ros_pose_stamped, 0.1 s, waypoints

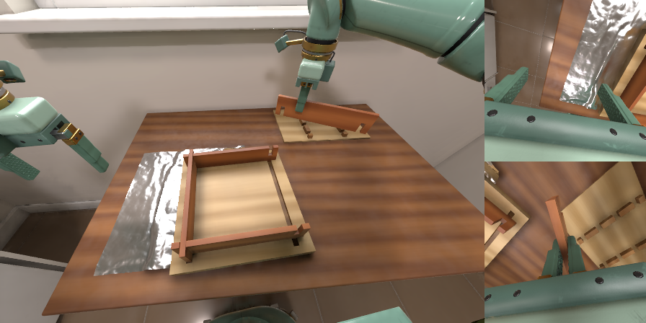R 621 -244 130, 0 0 -100, 85 -53 0, 10. L 474 270 146, 0 0 -100, -4 -100 0, 110. Base. Head -10 50. Camera 245 -13 376, 63 -11 -77, -17 -99 0
right_pose: {position: {x: 0.6209, y: -0.2441, z: 0.1302}, orientation: {x: 0.875, y: 0.484, z: 0.000, w: 0.002}}
right_gripper: {position: 0.0097}
left_pose: {position: {x: 0.4739, y: 0.2696, z: 0.1461}, orientation: {x: 1.000, y: -0.018, z: 0.000, w: 0.001}}
left_gripper: {position: 0.1100}
base: {forward: 0.0000, left: 0.0000, turn_left: 0.000}
head: {pan: -0.173, tilt: 0.873}

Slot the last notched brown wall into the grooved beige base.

right_pose: {position: {x: 0.5849, y: -0.2175, z: 0.1302}, orientation: {x: 0.939, y: 0.343, z: 0.001, w: 0.003}}
right_gripper: {position: 0.0000}
left_pose: {position: {x: 0.4734, y: 0.2695, z: 0.1467}, orientation: {x: 1.000, y: -0.016, z: 0.000, w: 0.007}}
base: {forward: -0.0002, left: 0.0004, turn_left: 0.000}
head: {pan: -0.170, tilt: 0.873}
